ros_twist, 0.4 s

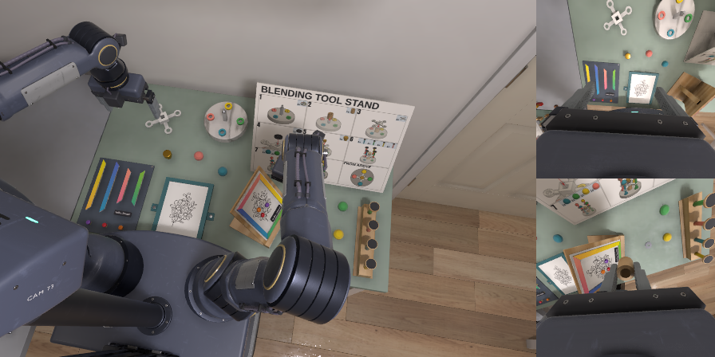R 319 -291 220, 0 0 -100, -27 -96 0, 28. L 426 132 311, 0 0 -100, 0 -100 0, 110. Base. Camera -9 -276 1105, 36 6 -93, 17 -99 0

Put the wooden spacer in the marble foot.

right_twist: {linear: {x: 0.142, y: 0.148, z: 0.036}, angular: {x: -0.01, y: 0.00, z: 0.18}}
right_gripper: {position: 0.022}
left_twist: {linear: {x: 0.000, y: 0.000, z: 0.000}, angular: {x: 0.00, y: 0.00, z: 0.00}}
left_gripper: {position: 0.110}
cmd_vel: {linear: {x: 0.000, y: 0.000}, angular: {z: 0.000}}
